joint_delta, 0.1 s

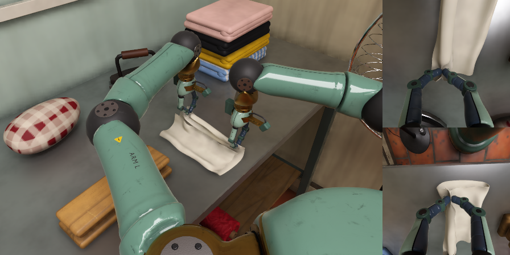R joints 106 9 -88 84 94 -93 -61, 432 51 48, 0 0 -100, -72 69 0, 0, tips 0 1 96, 0 11 96. L joints 105 32 -85 67 90 -97 -8, 534 165 60, 0 0 -100, -72 69 0, 0, tips 0 0 96, 0 -11 96. Torso joints 200. Camera -78 164 531, 76 -1 -65, -2 -100 -1

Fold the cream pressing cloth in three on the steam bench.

Rt500512492i500480490 L500501500501500500501500t500488493i500520490
